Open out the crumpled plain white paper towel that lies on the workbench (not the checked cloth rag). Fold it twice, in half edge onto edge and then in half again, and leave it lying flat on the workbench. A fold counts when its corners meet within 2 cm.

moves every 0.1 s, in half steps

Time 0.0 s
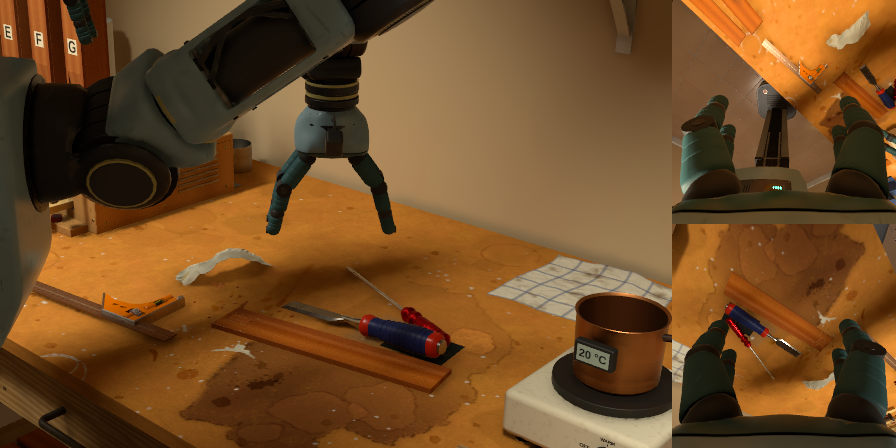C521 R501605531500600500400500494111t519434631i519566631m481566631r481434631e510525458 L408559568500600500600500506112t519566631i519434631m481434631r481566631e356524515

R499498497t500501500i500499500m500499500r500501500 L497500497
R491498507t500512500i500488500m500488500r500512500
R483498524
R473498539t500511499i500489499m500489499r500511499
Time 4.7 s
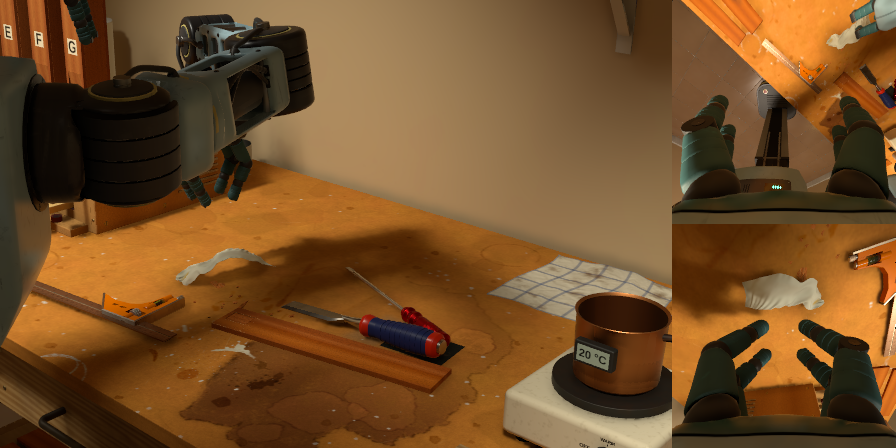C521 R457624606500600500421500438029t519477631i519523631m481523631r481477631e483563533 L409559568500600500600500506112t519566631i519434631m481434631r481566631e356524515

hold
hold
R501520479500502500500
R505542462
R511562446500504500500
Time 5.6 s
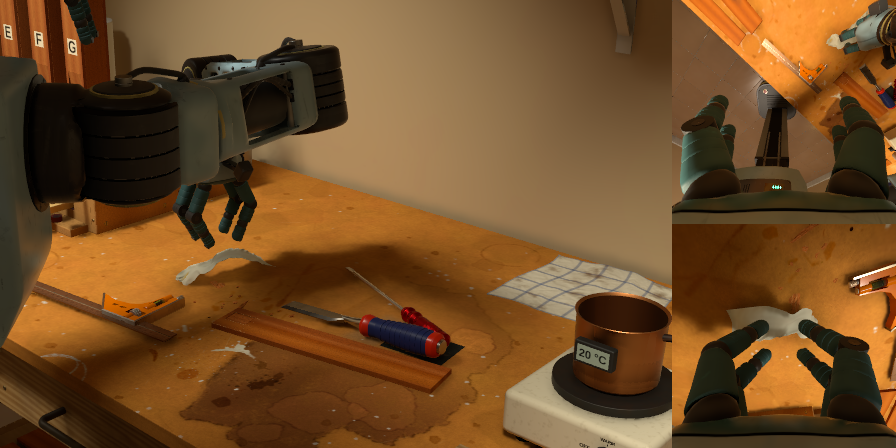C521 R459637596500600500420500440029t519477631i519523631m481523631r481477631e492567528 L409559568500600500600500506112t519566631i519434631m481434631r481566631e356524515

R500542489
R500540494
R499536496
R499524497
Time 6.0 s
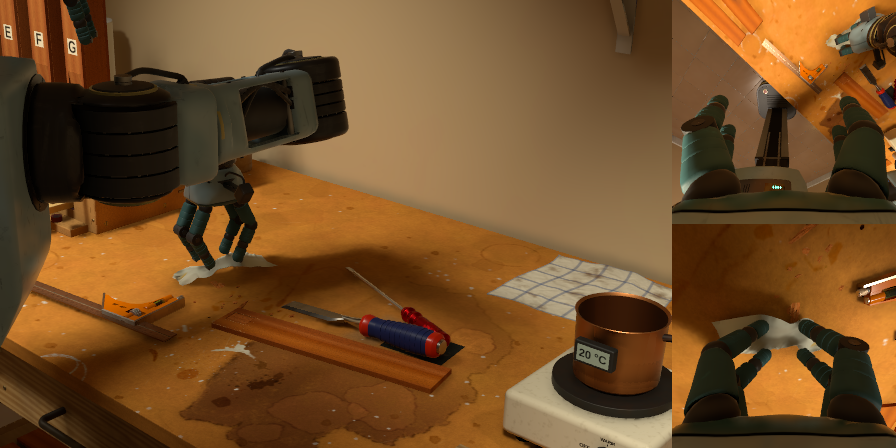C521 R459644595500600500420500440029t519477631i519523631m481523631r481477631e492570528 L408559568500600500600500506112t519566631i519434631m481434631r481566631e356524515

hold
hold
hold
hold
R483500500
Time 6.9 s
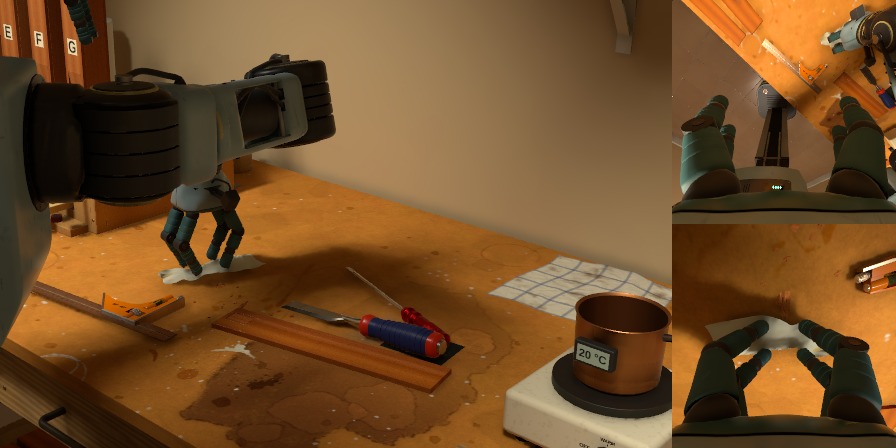C521 R454646597500600500420500440029t519477631i519523631m481523631r481477631e488572531 L408559568500600500600500506112t519566631i519434631m481434631r481566631e356524515

R453504506
R464510504
R476516502
R487520500
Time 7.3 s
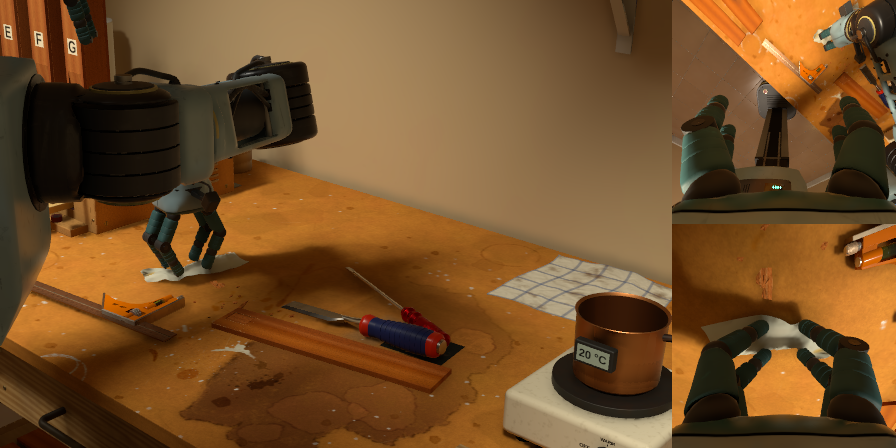C521 R447648598500600500420500440029t519477631i519523631m481523631r481477631e483573533 L408559568500600500600500506112t519566631i519434631m481434631r481566631e356524515

R494520498
R496514499
hold
hold
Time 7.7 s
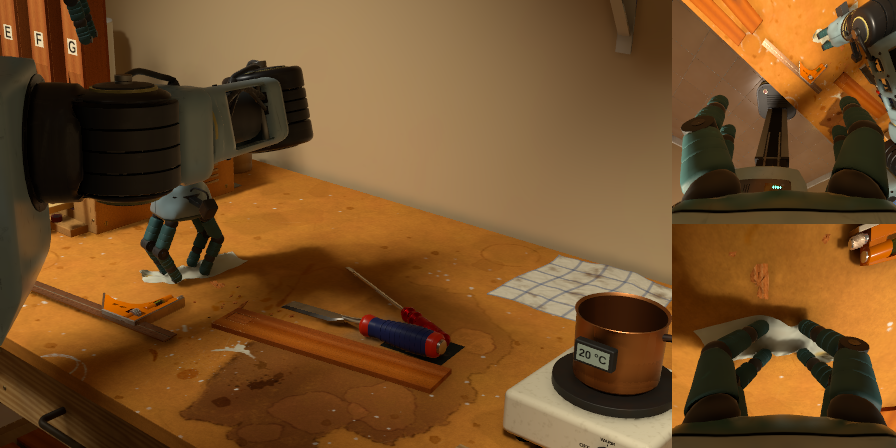C521 R447650598500600500420500440029t519477631i519523631m481523631r481477631e482574533 L408559568500600500600500506112t519566631i519434631m481434631r481566631e356524515

hold
R502504501t500494500i500507500m500507500r500493500
R507504505t500480500i500521500m500521500r500479500
R512504508t500464498i500537498m500537498r500463498
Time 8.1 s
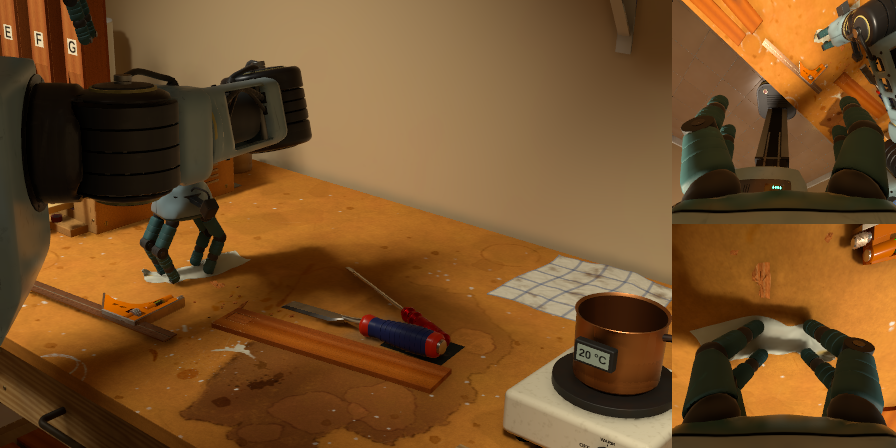C521 R447650599500600500420500440049t519467631i519532631m481532631r481469631e482574533 L408559568500600500600500506112t519566631i519434631m481434631r481566631e356524515

R514504509t500450493i500551493m500551493r500448493
R516504510t500459492i500529498m500544491r500455491
R514502509t500486498i500512499m500520496r500464487
R514498509t500505503i500499502m500499502r500491497
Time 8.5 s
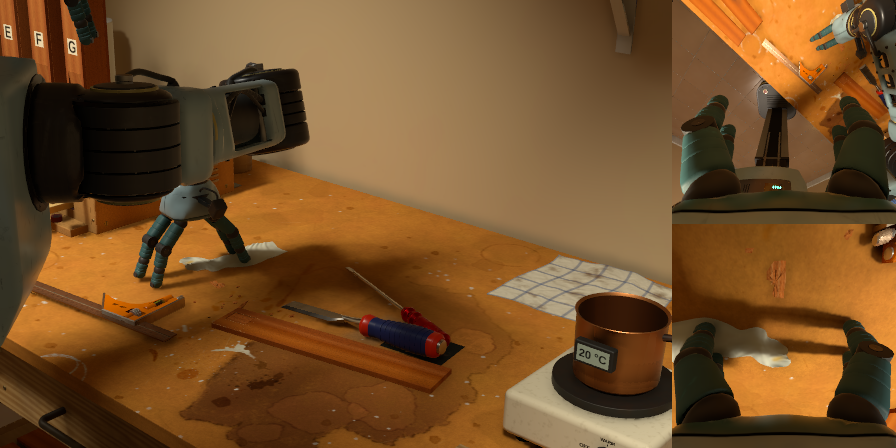C521 R450651601500600500420499440111t519425626i519569629m481576626r481417622e481575534 L409559568500600500600500506112t519566631i519434631m481434631r481566631e357524515

R512496507t500510505i500497502m500491505r500510505
R512496507t500507503m500492504r500517508
R511498506t500504503r500513507
R509500505t500503501m500497501
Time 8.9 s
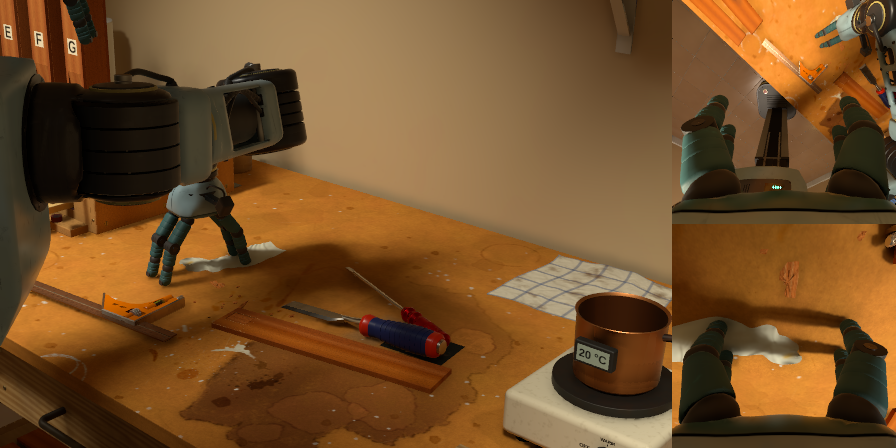C521 R452650602500600500420500440111t519433631i519566631m481567630r481431630e481575534 L408559568500600500600500506112t519566631i519434631m481434631r481566631e356524515

Rt500502501
hold
Rr500502500
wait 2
R497480497t500511500i500488500m500488500r500513500
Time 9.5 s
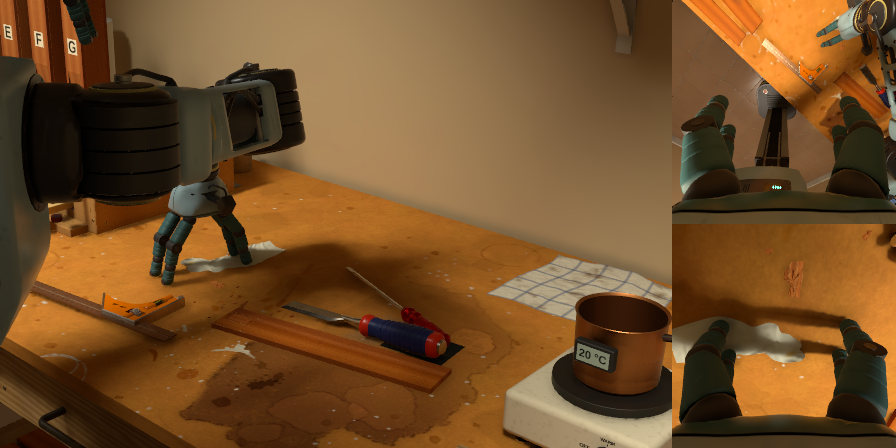C521 R453650603500600500420500440111t519435631i519566631m481566631r481434631e480575534 L408559568500600500600500506112t519566631i519434631m481434631r481566631e356524515

R497456497
R492430499t500510500i500489500m500488500r500512500
R486414497t500510500i500489500m500489500r500511500
R477402498t500510500i500489500m500488500r500512500
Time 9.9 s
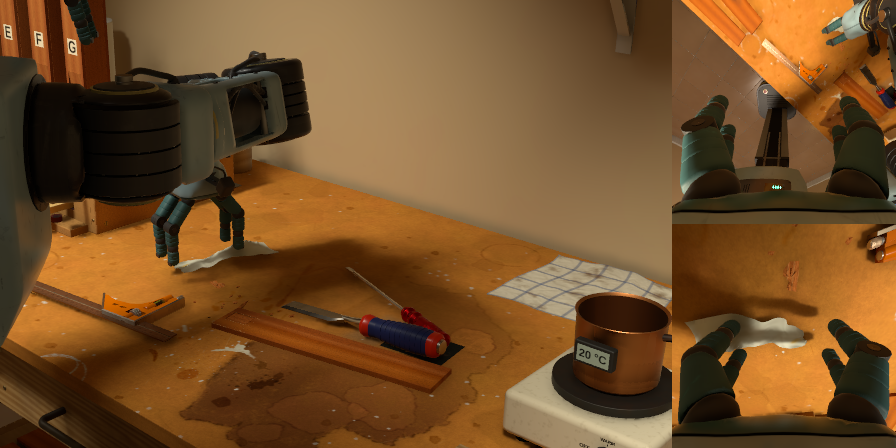C521 R452642603500600500420500440088t519448632i519552631m481552631r481448631e482571534 L409559568500600500600500506112t519566631i519434631m481434631r481566631e356524515

R473400499t500510500i500489500m500489500r500512500
R479424499t500510500i500489500m500490500r500510500
Rt500504500i500493500m500493500r500507500
Rt500513498i500478497m500478497r500522497
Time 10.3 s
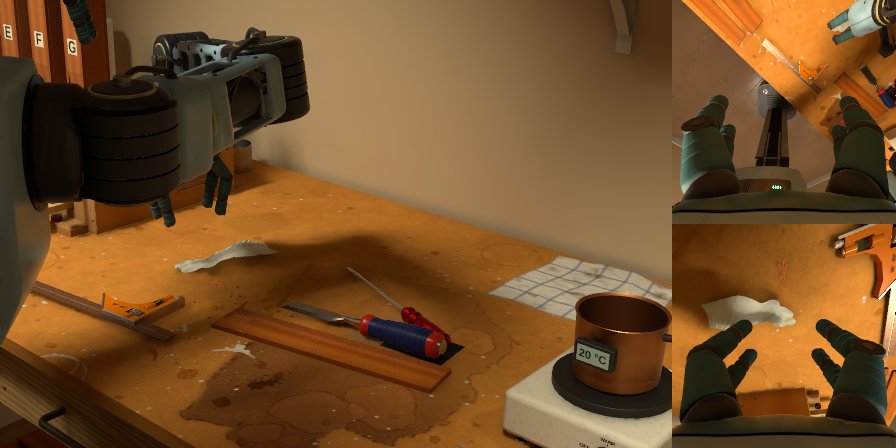C521 R449629603500600500420500440063t519460632i519540631m481540631r481461631e482565534 L408559568500600500600500506112t519566631i519434631m481434631r481566631e356524515

Rt500503499i500495499m500495499r500505499
R497498497t500500499i500502500m500503500r500497500
R497498497
hold
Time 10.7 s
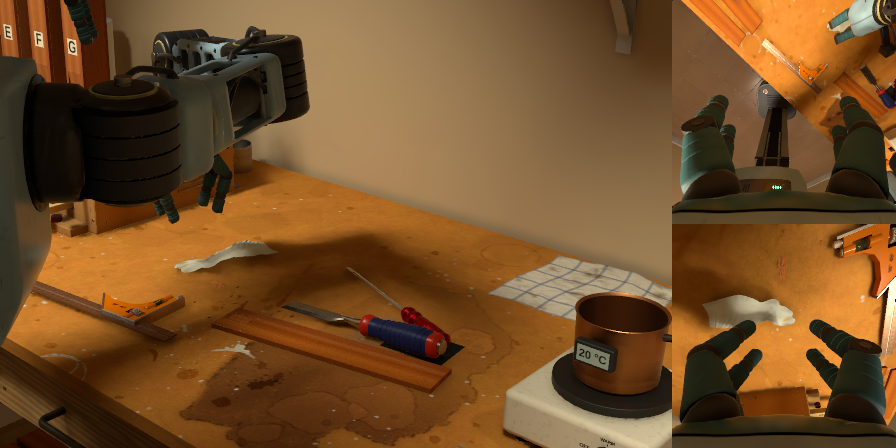C521 R449628603500600500420500440056t519463631i519535631m481536631r481465631e482565534 L408559568500600500600500506112t519566631i519434631m481434631r481566631e356524515

hold
Rt500499501
R498498495i500501500
hold
hold
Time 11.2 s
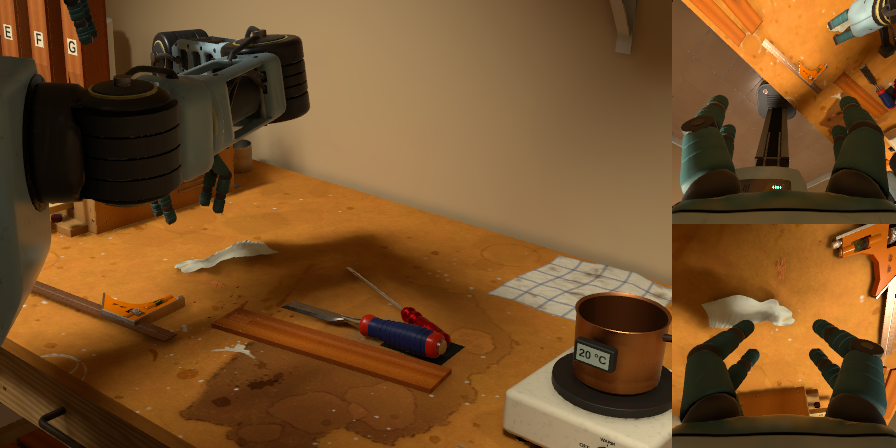C521 R448628603500600500420500440060t519461631i519538631m481538631r481463631e482565534 L408559568500600500600500506112t519566631i519434631m481434631r481566631e356524515

hold
R515518516507500505500
R534540536514500509500
R550556550519502513500
R554562551521500514500
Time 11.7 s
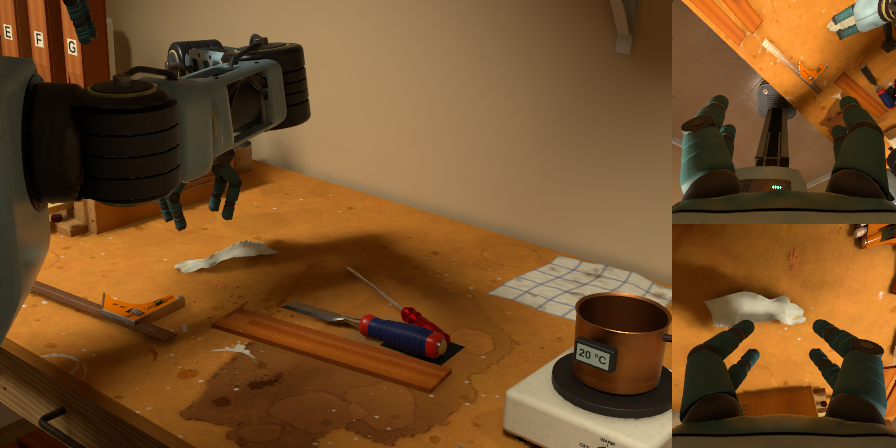C521 R452633608495600505420499440060t519462631i519538631m481538631r481463631e482568534 L408559568500600500600500506112t519566631i519434631m481434631r481566631e356524515

R546562544517500511500
R533560531514500507500
R517554517
R506548506506500502500
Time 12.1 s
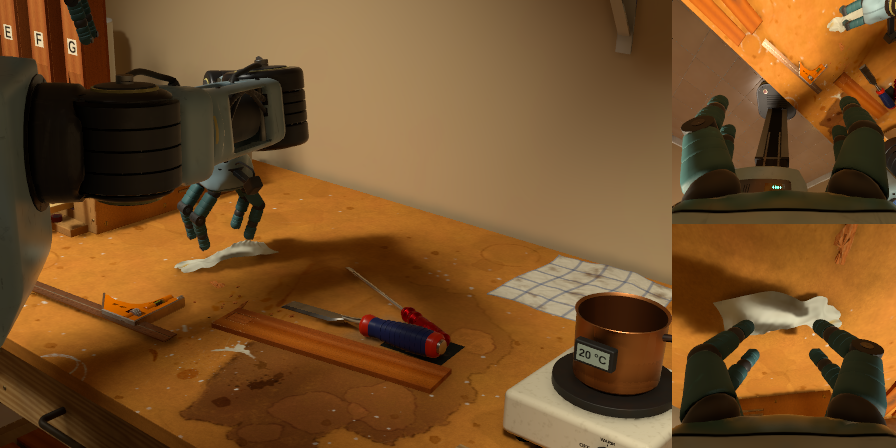C521 R459643614490599512420500440060t519461631i519538631m481538631r481463631e481574534 L408559568500600500600500506112t519566631i519434631m481434631r481566631e356524515

R502540501
R501532498
hold
R497508497
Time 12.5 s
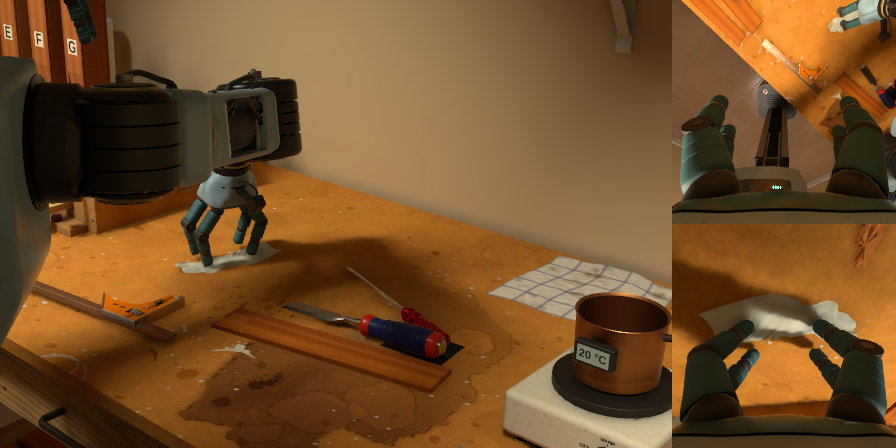C521 R459649615490599513420500440059t519462631i519538631m481538631r481463631e480577534 L408559568500600500600500506112t519566631i519434631m481434631r481566631e356524515

hold
hold
Rt500501500
hold
Rt500505500i500495500m500495500r500505500
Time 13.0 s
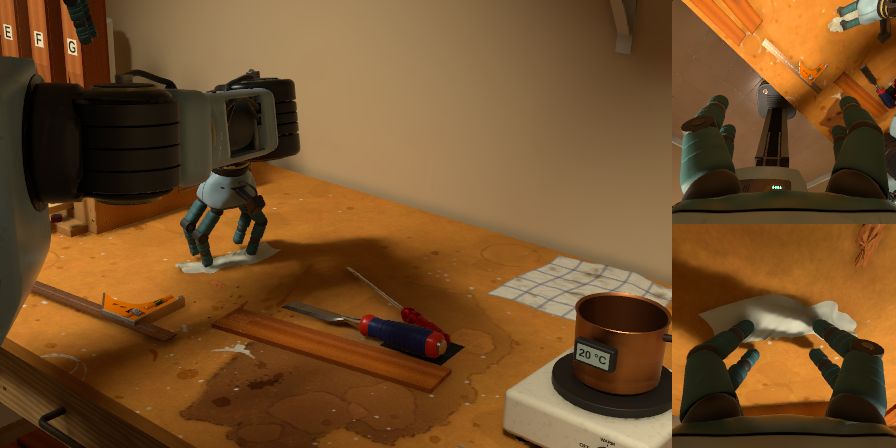C521 R459649615490599514420500440060t519461631i519538631m481538631r481463631e479577534 L408559568500600500600500506112t519566631i519434631m481434631r481566631e356524515

hold
Rm500495500r500505500
Rt500505500i500495500m500495500r500505500
Rt500505500i500495500m500495500r500505500
